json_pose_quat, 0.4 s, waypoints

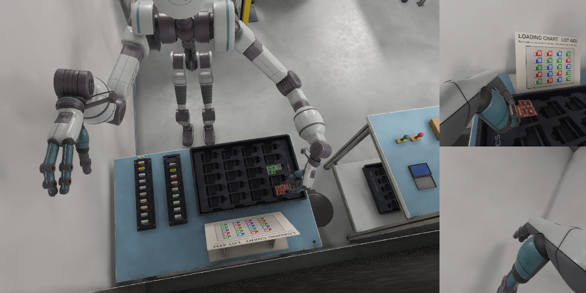R 930 -234 904, 81 0 -59, 59 -1 81, 119, tips 21 -14 152, 30 130 154, 6 130 154. L 759 525 99, 7 -59 -80, -99 -12 0, 13, tips 22 -35 153, 24 -81 154, 9 -56 79. Base. Camera 1155 101 1582, -40 3 -92, 5 100 2
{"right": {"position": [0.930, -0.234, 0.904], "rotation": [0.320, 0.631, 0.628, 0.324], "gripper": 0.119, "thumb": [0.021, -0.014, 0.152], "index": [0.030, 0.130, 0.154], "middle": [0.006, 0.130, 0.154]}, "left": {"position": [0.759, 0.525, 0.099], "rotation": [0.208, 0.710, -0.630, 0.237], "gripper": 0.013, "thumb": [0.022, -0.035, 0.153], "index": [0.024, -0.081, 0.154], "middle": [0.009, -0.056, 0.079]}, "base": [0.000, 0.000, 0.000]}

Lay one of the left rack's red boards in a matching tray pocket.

{"right": {"middle": [0.006, 0.130, 0.155]}, "left": {"position": [0.758, 0.518, 0.070], "rotation": [0.216, 0.714, -0.627, 0.224], "gripper": 0.000, "thumb": [0.024, -0.052, 0.148], "index": [0.026, -0.063, 0.149], "middle": [0.009, -0.055, 0.079]}}
